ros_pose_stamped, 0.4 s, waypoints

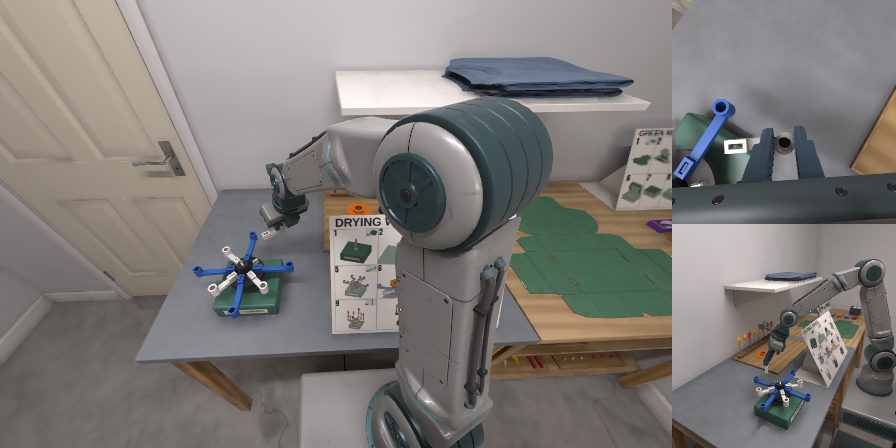R 502 277 147, 36 28 -89, 58 -81 -2, 19. Base. Camera 5 146 616, 72 -4 -69, -5 -100 0
pose: {position: {x: 0.5021, y: 0.2768, z: 0.1473}, orientation: {x: -0.926, y: -0.293, z: -0.223, w: 0.083}}
gripper: {position: 0.0189}
base: {forward: 0.0000, left: 0.0000, turn_left: 0.000}

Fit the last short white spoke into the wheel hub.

pose: {position: {x: 0.4429, y: 0.2996, z: 0.1501}, orientation: {x: -0.904, y: -0.369, z: -0.201, w: 0.076}}
gripper: {position: 0.0102}
base: {forward: -0.0001, left: 0.0001, turn_left: 0.000}
